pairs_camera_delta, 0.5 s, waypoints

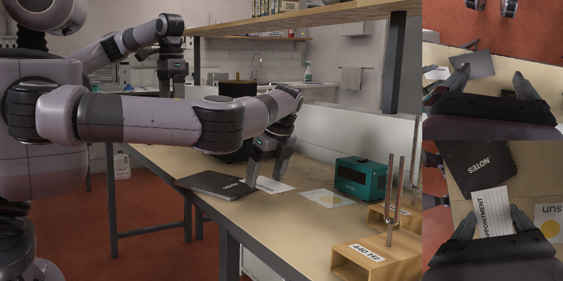R 131 93 975, -17 88 44, 84 -11 53, 75. L -109 -99 1094, 0 98 20, -44 -18 88, 94. Camera 348, 0 -98 -20

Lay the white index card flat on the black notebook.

R: position x=-84 y=-18 z=+93 rotation rx=+0.4 ry=-9.5 rz=-2.1 grip=-2 | L: position x=+0 y=+0 z=+0
